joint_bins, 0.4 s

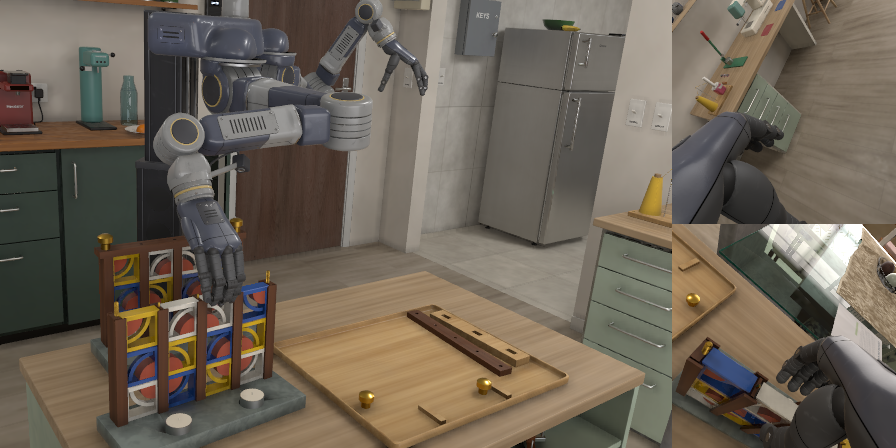R joints 39 86 97 101 -53 -89 -99, 162 -612 202, -5 6 -100, 72 -69 -8, 44, tips 15 17 125, 21 76 125, 3 76 126, -12 78 122, -28 88 109. L joints 70 82 -36 100 74 -110 16, 430 382 444, 0 0 -100, -100 0 0, 96, tips 15 12 123, 21 -106 124, 4 -106 125, -13 -107 122, -28 -104 102. Torso joints 615. Base. Camera 402 -1561 604, -6 96 -28, 99 9 7

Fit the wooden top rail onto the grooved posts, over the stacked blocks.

102 141 113 143 114 112 124 116 128 128 128 128 128 128 128 128 128 128 128 128 129 122 128 128 127 127 128 127 128 128 255 128 128 128 128 128 128 128 128 128 128 128 128 128 128 128 129 128 128 128
